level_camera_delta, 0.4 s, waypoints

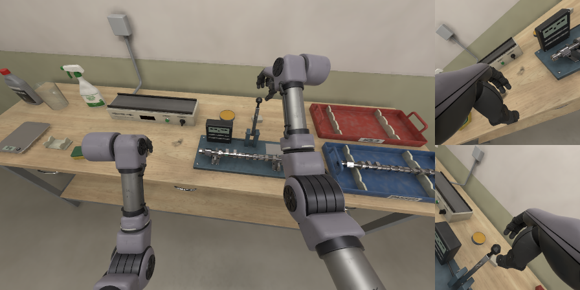R 179 384 574, -9 96 26, -29 -28 91, 46, tips 15 16 124, 23 77 125, 5 77 125, -13 77 122, -35 78 109. L -268 529 371, 0 100 0, 0 0 -100, 50, tips 15 -14 124, 23 -79 125, 5 -79 125, -14 -80 121, -35 -80 110. Base. Head 0 51. Camera 700, 0 78 63, 100 0 0

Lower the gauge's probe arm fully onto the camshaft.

R495560523500500500501t500500500i500501500m500500500r500500500l500500500 L500500500500500500501t500501500i500500500m500500500r500500500l500500500 B500500500 E499501
